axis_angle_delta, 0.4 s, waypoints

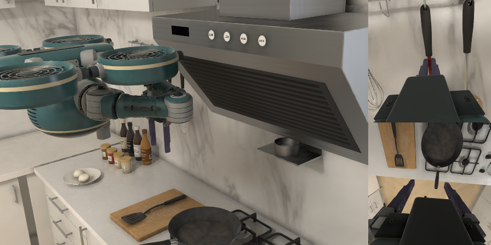R 239 -161 440, 0 0 -100, 0 -100 0, 80. L 615 351 484, 97 0 24, 0 -100 0, 8. Camera -482 -1370 1000, 53 78 -32, 81 -58 -5

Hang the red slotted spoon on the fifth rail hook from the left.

right position: 0.0 0.0 0.0
left position: 0.0 0.0 0.0; rotation: 0.40 -0.90 0.19 0.1; gripper: 5.0
